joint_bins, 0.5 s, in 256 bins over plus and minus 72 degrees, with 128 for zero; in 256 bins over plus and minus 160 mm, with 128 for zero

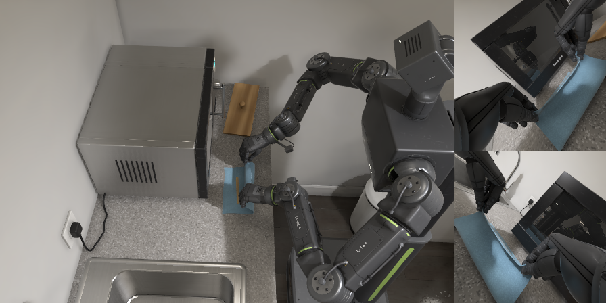R joints 38 55 -70 125 4 -52 65, 477 -126 980, 30 11 -95, 89 33 32, 0, tips 12 34 106, 17 43 106, 3 40 107, -11 38 102, -23 40 92. L joints 49 39 -84 121 0 -66 74, 474 35 980, 30 -11 -95, -89 32 -32, 0, tips 12 -36 106, 19 -44 106, 4 -41 106, -11 -39 102, -23 -40 92. Torso joints 845. Camera 523 769 2133, 2 -63 -78, -100 -4 1

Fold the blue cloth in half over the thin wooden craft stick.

140 116 123 103 156 129 110 1 128 128 128 128 128 128 128 128 128 128 128 128 128 128 128 136 119 128 103 156 136 113 0 128 128 128 128 128 128 128 128 128 128 128 128 128 128 128 128
